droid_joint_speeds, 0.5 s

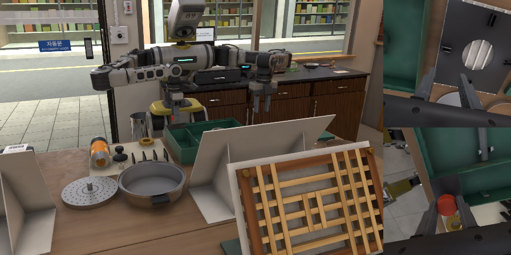R joints 84 40 -84 131 -93 94 1, 307 -110 112, 0 0 -100, 100 -1 0, 33. L joints 86 56 -80 108 90 -97 51, 423 247 145, 0 0 -100, 1 100 0, 40. Torso joints 378. Base. Camera 1559 -443 564, -89 29 -36, 31 95 -1

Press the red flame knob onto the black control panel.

[-0.02, 0.01, -0.01, 0.00, -0.03, -0.01, -0.01, 1.00, 0.00, 0.00, 0.00, 0.00, 0.00, 0.00, 0.00, 0.64, 0.000, 0.000, 0.000, 0.000]
